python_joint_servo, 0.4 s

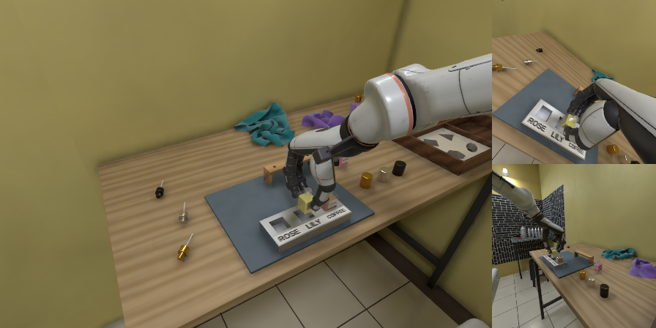R joints -2 -18 140 -5 25 -9, 489 39 92, 0 0 -100, 100 6 0, 30, tips 21 40 176, 34 90 178, 9 91 177, -14 60 79, -31 60 72. Torso joints 417. Camera 112 348 513, 75 -33 -58, -42 -91 -3
arm.servo_j([-0.037, -0.316, 2.440, -0.086, 0.431, -0.149])
arm.gripper.move(0.030)
arm.move_thumb(0.021, 0.040, 0.176)
arm.move_index(0.034, 0.090, 0.178)
arm.move_middle(0.009, 0.091, 0.177)
arm.move_ring(-0.014, 0.060, 0.079)
arm.move_little(-0.031, 0.060, 0.072)
torso.move(0.417)

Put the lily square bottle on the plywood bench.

arm.servo_j([-0.038, -0.320, 2.426, -0.094, 0.453, -0.152])
arm.gripper.move(0.014)
arm.move_thumb(0.023, 0.049, 0.174)
arm.move_index(0.033, 0.085, 0.177)
arm.move_middle(0.008, 0.086, 0.176)
